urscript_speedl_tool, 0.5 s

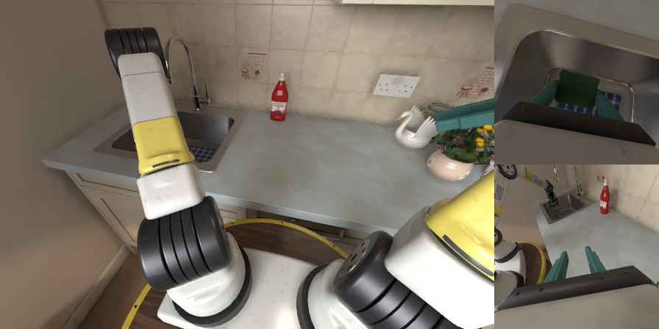R 450 229 411, -68 57 46, 56 1 83, 40. L -469 535 769, -45 88 11, 24 1 97, 79. Head 14 41. Camera 1409, 0 66 75, 100 0 0

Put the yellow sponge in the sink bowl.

speedl(in_tool([0.001, 0.000, 0.001, 0.00, 0.00, 0.00]), a=5) # right
rq_move(162) # right
speedl(in_tool([-0.023, 0.003, 0.192, 0.00, 0.00, 0.00]), a=5) # left
rq_move(76) # left
set_head([0.00, 0.00])
